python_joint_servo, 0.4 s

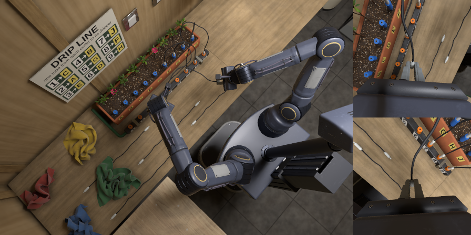R joints 6 21 39 121 -58 44 16, 418 -79 143, 38 9 -92, 76 -60 26, 11. L joints 31 31 45 87 -31 64 -56, 533 212 185, 17 -26 -95, -96 -27 -10, 11. Torso joints 505. Base. Camera 275 393 1307, 14 -15 -98, -72 -69 0
right.servo_j([0.102, 0.367, 0.685, 2.120, -1.012, 0.772, 0.277])
right.gripper.move(0.011)
left.servo_j([0.534, 0.534, 0.781, 1.513, -0.536, 1.114, -0.985])
left.gripper.move(0.011)
torso.move(0.505)
base.move(0.000, 0.000, 0.000)

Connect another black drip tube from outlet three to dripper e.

right.servo_j([-0.023, 0.399, 0.592, 2.143, -1.265, 0.621, 0.705])
right.gripper.move(0.000)
left.servo_j([0.584, 0.631, 0.829, 1.401, -0.424, 1.040, -1.034])
left.gripper.move(0.000)
